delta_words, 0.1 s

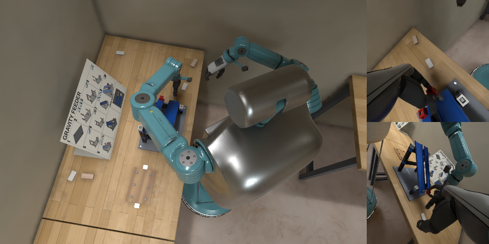R 201 1071 654, 0 100 0, -96 0 -27, 21, tips 15 22 125, 15 73 125, 6 43 74. L 13 1165 616, -9 86 -51, -15 -52 -84, 7, tips 16 -30 124, 15 -61 126, 7 -45 63. Base. Camera 1282, 4 93 36, 100 -5 0

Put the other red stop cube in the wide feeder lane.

R right 0 open 1t500500500i500500500m500500500 L left 1 down 8 near 6 tipaway 0 close 7t501492498i501508498m500500500 B500500500
